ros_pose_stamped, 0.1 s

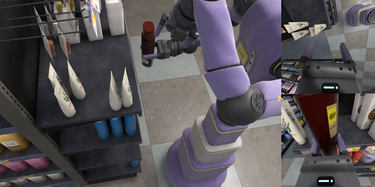R 350 -211 1148, 100 1 0, 1 -100 0, 45. L 316 -18 1412, 19 -28 -94, -88 39 -29, 68. Camera 467 403 1863, -8 -51 -85, -99 17 0
right_pose: {position: {x: 0.3498, y: -0.2107, z: 1.1480}, orientation: {x: -0.707, y: -0.001, z: -0.707, w: 0.004}}
right_gripper: {position: 0.0446}
left_pose: {position: {x: 0.3159, y: -0.0182, z: 1.4125}, orientation: {x: -0.527, y: 0.833, z: -0.169, w: 0.004}}
left_gripper: {position: 0.0680}

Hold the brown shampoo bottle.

right_pose: {position: {x: 0.3471, y: -0.2053, z: 1.1473}, orientation: {x: -0.708, y: -0.009, z: -0.706, w: 0.013}}
right_gripper: {position: 0.0261}
left_pose: {position: {x: 0.3157, y: -0.0202, z: 1.4099}, orientation: {x: -0.555, y: 0.815, z: -0.166, w: -0.004}}
